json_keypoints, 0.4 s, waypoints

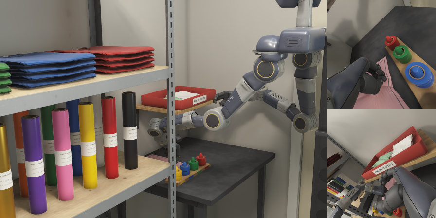R 447 -86 1075, 0 99 -17, 100 0 -1, 52, tips 15 13 124, 23 80 125, 6 80 125, -10 41 66, -21 40 59. L 569 164 798, 3 -2 -100, -3 100 -2, 0, tips 16 -57 114, 23 -50 121, 5 -45 115, -10 -40 65, -21 -39 58. Base. Camera -527 1656 1490, 59 -77 -22, -79 -61 -2
{"right": {"points": [447.6, -203.8, 1095.7, 411.1, -85.7, 1075.3, 483.1, -85.5, 1074.9], "thumb": [15.0, 13.1, 124.2], "index": [23.4, 80.2, 125.4], "middle": [6.4, 80.1, 125.4], "ring": [-10.0, 40.6, 66.3], "little": [-21.0, 39.5, 59.4]}, "left": {"points": [565.5, 166.7, 917.5, 569.1, 174.1, 797.3, 569.7, 154.1, 797.8], "thumb": [15.8, -56.9, 114.4], "index": [22.9, -49.6, 120.5], "middle": [5.0, -44.9, 115.0], "ring": [-9.7, -40.2, 65.1], "little": [-21.1, -39.3, 58.0]}, "base": [0.0, 0.0, 0.000]}

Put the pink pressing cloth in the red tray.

{"right": {"points": [447.9, -203.9, 1095.6, 411.3, -85.8, 1075.2, 483.4, -85.5, 1074.7], "thumb": [15.2, 13.0, 124.0], "middle": [6.3, 80.2, 125.4], "ring": [-10.0, 40.6, 66.2], "little": [-20.7, 39.5, 59.6]}, "left": {"points": [569.5, 162.8, 893.5, 571.6, 184.9, 773.1, 573.8, 137.1, 773.9], "thumb": [14.8, -23.7, 124.7], "index": [24.9, -69.1, 125.6], "middle": [5.8, -65.6, 124.8], "ring": [-9.8, -40.3, 65.2], "little": [-21.5, -39.2, 59.5]}, "base": [0.2, 0.0, 0.000]}
